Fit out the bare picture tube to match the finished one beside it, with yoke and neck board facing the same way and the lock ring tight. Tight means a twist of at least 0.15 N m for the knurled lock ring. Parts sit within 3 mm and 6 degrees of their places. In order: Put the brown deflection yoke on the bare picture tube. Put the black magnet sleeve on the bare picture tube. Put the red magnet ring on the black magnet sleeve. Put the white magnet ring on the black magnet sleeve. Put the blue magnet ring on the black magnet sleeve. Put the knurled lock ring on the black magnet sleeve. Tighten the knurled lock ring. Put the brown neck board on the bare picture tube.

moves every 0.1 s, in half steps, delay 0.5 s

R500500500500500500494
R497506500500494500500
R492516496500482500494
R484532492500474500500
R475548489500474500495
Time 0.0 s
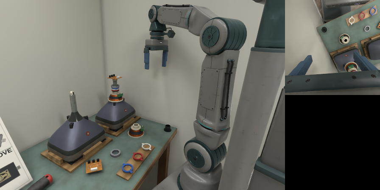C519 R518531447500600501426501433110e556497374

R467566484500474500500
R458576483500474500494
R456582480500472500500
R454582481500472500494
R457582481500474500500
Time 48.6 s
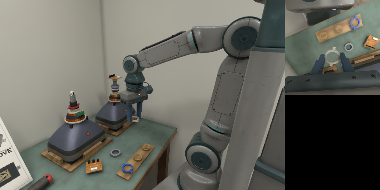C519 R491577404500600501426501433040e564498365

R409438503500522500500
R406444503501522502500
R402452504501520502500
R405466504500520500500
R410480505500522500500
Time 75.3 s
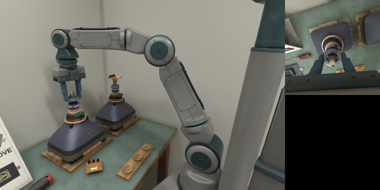C519 R426558409500600499564501577044e514510392

R500506500
R500508500
R500506500
R500506500
hold
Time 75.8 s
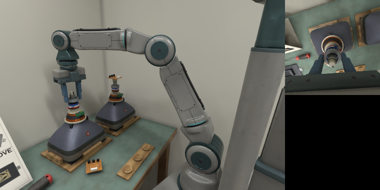C519 R426559409500600499564501577044e514510391

hold
R502502499500500500506
R502504499
hold
hold
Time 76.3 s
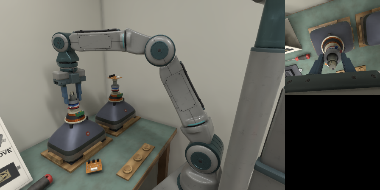C519 R426561409500600498564501577045e514510392

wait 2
R500506500502544499500
R500506500500588500500
R500506500500610500500
R500506500499612498500
R500506500499614498500
R500506500499614498500
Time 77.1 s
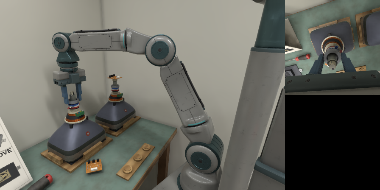C519 R426561409499600499566501575045e515509391

R501506502500614500500
R503506500500614500500
R503506500500614500500
R503506500499614498500
R502504499499614498500
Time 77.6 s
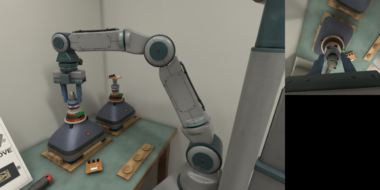C519 R428561410499600499599501488045e514509388

R502504499499614498500
R502504499499614498500e493500480
R502504499499606498500
R502504499499570498500
hold
